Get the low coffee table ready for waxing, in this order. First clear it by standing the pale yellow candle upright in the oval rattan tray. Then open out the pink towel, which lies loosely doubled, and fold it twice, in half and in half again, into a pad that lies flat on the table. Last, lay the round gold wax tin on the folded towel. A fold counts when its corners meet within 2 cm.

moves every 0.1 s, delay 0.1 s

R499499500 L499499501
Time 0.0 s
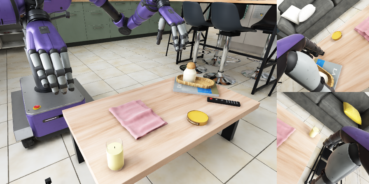C529 R415580427500600500555500416168t526482716i537682718m507683719r478684713l451681680e298509386 L550572548500600500445500584168t526518716i537318718m507317719r478316713l451319680e472558661

Ri499500500m500497500
Ri496500500m500466497r500482502l500496502
Ri493500499m501423474r501428488l503461511
Ri492500499m503408433r503399448l510407492
Ri494501499m503438427r504418408l513397442
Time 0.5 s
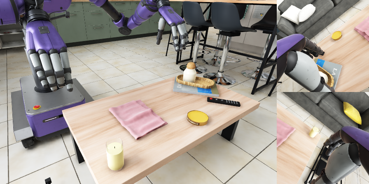C529 R415580427500600500555500416142t526482716i531682718m508618702r478627707l453651690e297509385 L550572548500600500445500584168t526518716i537318718m507317719r478316713l451319680e472558661

Rm503476451r504465428l508439421
R500499501i499500500r501494468l502486442
Rm500499490l500501480
Rm500500492r500500496l501500496
Rl501500497
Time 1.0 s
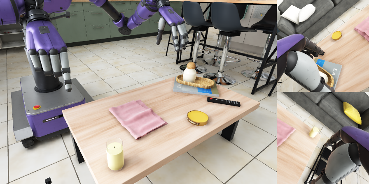C529 R415580427500600500555500416122t526481716i527683717m511576633r482569623l463566609e298509386 L550572548500600500445500584168t526518716i537318718m507317719r478316713l451319680e472558661

Rt500502501i500493502r500501494l500502495 Lt500499500i500501500m500502500r500502500l500501501
R497499499t500510501i500483502 L497500494t500491501i500510501m500510500r500510500l500507504
R492499496500499499500t500513502i500483502 L494501485500502500500t500488501i500515501m500512500r500512500l500508504
R487499493501498498500t500513501i500488500 L489502473500503500500t500485501i500513500m500512500r500512500l500507503
R484500490502497498500i500489500 L485502463500504499500t500487500i500511500m500512500r500512500l500506503
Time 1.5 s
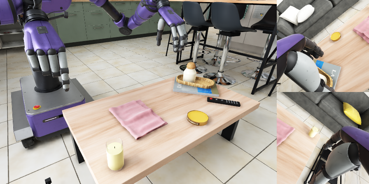C529 R413580426501600500556500417102t526492718i527664720m511576630r482570616l462568604e296509385 L548572543499600501447499585151t526507717i537332720m507328719r478327713l451327684e473558660

R480500487502497497500i500489500e462501490 L482503457499504499500t500488500i500511500m500512500r500512500l500502501
R477499485502497497500t500505499i500489500e456498489 L480503453498505499500t500488500i500512500m500512500r500512500l500503502
R475499484503497497500t500511500i500489500 L479503452498505499500t500487500i500512500m500512500r500512500l501509504
R475499483503497497500t500511500i500489500 L479502451497505499500t500489500i500505500m500512500r500511500l500511504e517505467
R475500484503497498500t500510500i500489500 L480504451496505499500t500497500i500505500m500505500r500505500l500508503e513509464
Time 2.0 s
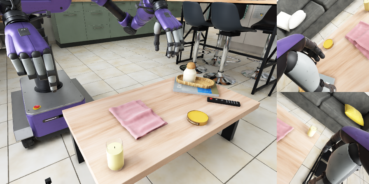C529 R402580419506600504561499420079t527506718i527646720m511576630r482570616l462568604e276509380 L538575520500600504453496588111t526486718i537350719m507348719r478348713l452337688e485555650

R477499485503497498500t500510500i500488500 L480504450495505500500t500502500i500501500m499500500r500504500l500509502e511511462
R479499487503497498500t500510500i500488500 L479503450495505500500t500494500i500505500m500501500r500502500l500507501e509511461
R480500488502497498500t500510500i500488500 L479503450495505499500t500498500i500502500m500503500e506513459
R482499489502498498500t500510500i500488500 L479503451495505499500t500493500i500504500e503514457
R484499490502498498500t500511500i500494500 L479503451496505500500t500501500i500499500m500501500e501514455
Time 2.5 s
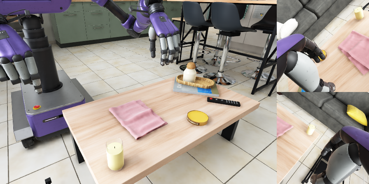C529 R391580412510599508566499424054t527521718i527627720m511576630r482570616l462568604e253507378 L528578493500600504461496592101t527481718i537355719m507353719r478353713l452349691e493557630

R486499491t499511500i499496500 L479503450496505500500e499514454
R487500492501499499500t500511500 L480504449495505500500e497514454
R489500494501499499500t500512500 L479504450495505500500e495513455
R491499494501499499500t500504499i500495499r500500499 L479503450496505499500e493511455
R493498496501499499500t500503500i500499500 L479502450496505499500t500501500e492510454
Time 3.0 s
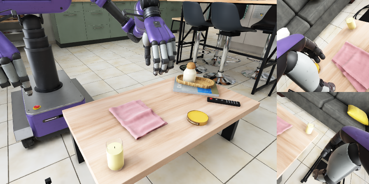C529 R385580408512599510568499426033t526539718i526622720m511576629r482570616l462568604e239505379 L517581467499600504470496595101t526482718i537354719m507354719r478353713l452349691e495561606

R494499497501499500500t500503500 L479504450496505500500
R496501498 L479505450496505500500
L479503450496505499500
L479502450496505499500
L480503450496505499500
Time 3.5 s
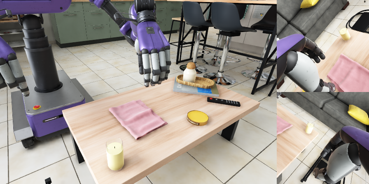C529 R383580406512599512568500427030t526543718i527621720m511576629r483570616l462568604e234504380 L507583440500600504479496598102t526482718i537354719m507354719r478353713l452349691e493563581

R500499501 L480504450496504500500
L479504451496504500500
L479504451496504499500
L479503450496505499500
L479503450496505499500
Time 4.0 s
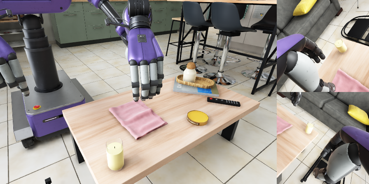C529 R383580406512599511568500427030t526543718i527621720m511576629r483570616l462568604e234504380 L496587414499600504487496599102t526482718i537354719m507354719r478353713l452349691e488561557

L479503450495504499500
L479503451495504499500
L480503451495504499500
L480505451496504499500
L479507451496504498500e487483465
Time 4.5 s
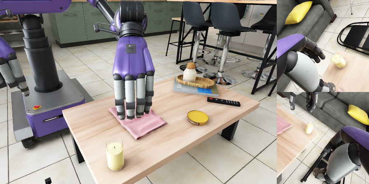C529 R383580406512599511568500427030t526543718i527621720m511576629r483570616l462568604e234504380 L485589388499600504497496600102t526482718i537354719m507354719r478353713l452349691e480554535

L480510454495503498500e491482470
L483513460494503499500e486487474
L488519472e483499483
L493524485495500499500
L497524496
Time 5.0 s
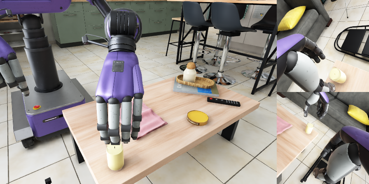C529 R383580406512599511568500427030t526543718i527621720m511576629r483570616l462568604e234504380 L477598367499600504504496600102t526482718i537354719m507354719r478353713l452349691e474543517

L500518500
L499509501
Rl501500500 L499503501497500500500
hold
hold
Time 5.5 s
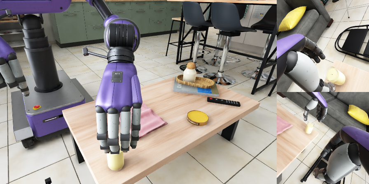C529 R383580406512599512568500427030t526543718i527621720m511576629r483570616l463568604e234504380 L477605367500600500503500600102t526482718i537354719m507354719r478353713l452349691e472548519

Rm499501501
hold
hold
R499499502 L499498501
Ri500499500
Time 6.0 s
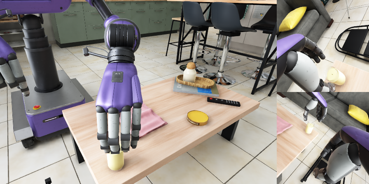C529 R383580406512599512568500427030t526543718i527622720m510576630r483570616l463568604e234504380 L477605367500600500503500600102t526482718i537354719m507354719r478353713l452349691e472548520

L499498501
Rm499500500
R500499501i500499499
Ri501499499 L499501501t500495500i500505500m500505500r500505500l500504500
L498509500
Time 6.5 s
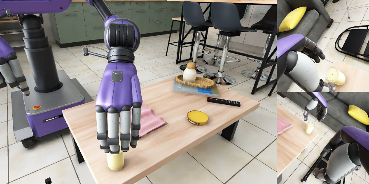C529 R383580407512599512568500427030t526543718i528621719m510576630r483570616l463568604e234504380 L477605367500600500503500600102t526482718i537354719m507354719r478353713l452349691e472549520

Rm499500500 L497519500t500495500i500505500m500505500r500505500l500503500
L497527500t500499500i500501500m500501500r500503500l500504500
Rm499500500 L498527501t500492500i500504500m500502500
Rm499500500 L499523501t500501500i500501500m500501500
Ri500501500m498500500 L499518500t500494500i500504500m500503500
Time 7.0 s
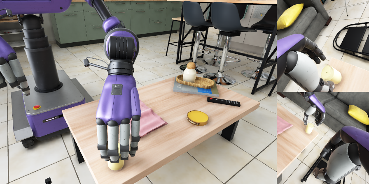C529 R383580407512599512568500427029t526543718i529620719m509576630r483570616l463568604e234504380 L476615366500600501503499600090t527476718i536360719m507359719r478359713l452356692e469551520

L499514501t500502500i501500500m500501500
Ri501500500 L499510501t500501500
Ri501500500m499500500 Li500499500
Ri501500500m499500500
Ri501500500m499500500
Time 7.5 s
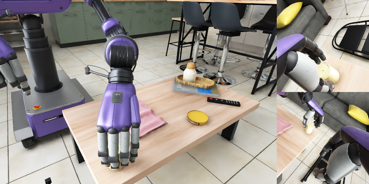C529 R383580407512599512568500427030t526543718i531621719m507576630r483570616l463568604e234504380 L476623366500600500503500600087t526475718i537361720m507361719r478360713l452357692e467553520

Rm499500500
Rm499500500 Lt500494500i500506500m500506500r500506500l500504500
Rm499500500 Lt500488500i500512500m500512500r500512500l500510500
Ri500501500m499500500 Lt500488500i500512500m500512500r500512500l500510500
Rm499500500 Lt500489500i500512500m500512500r500512500l500510500
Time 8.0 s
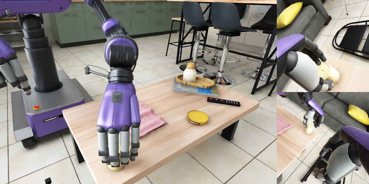C529 R383580407512599512568500427030t526543718i533621719m506576630r483570616l463568604e234504380 L476622366500600500503500600070t526467718i537370720m507370719r478369713l452364692e467553520

Ri501500500m499500500 Lt500491500i500511500m500511500r500511500l500510500
Rm499500500 Lt500504500i500506500m500505500r500505500l500510500
Rm499500500 Lt500500499i500501499m500500499r500506500l500506500
Rm499500500 Lt500491498i500502499m500500499l500505500
Lt501484498i500506499m500503499
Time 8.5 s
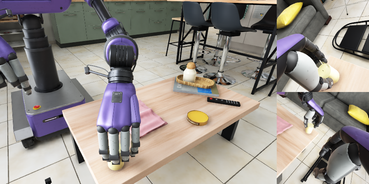C529 R383580407512599512568500427030t526543718i534621719m505576630r483570616l463568604e234504380 L476623366500600500503500600057t527463718i537380719m507379719r478382713l452378692e467553520

Rm499500500 Lt501483497i500509498m500505499
hold
Lt501484497i499511497m500507498r500502500l500502500
Ri501500500m499500501 Li499511498
hold
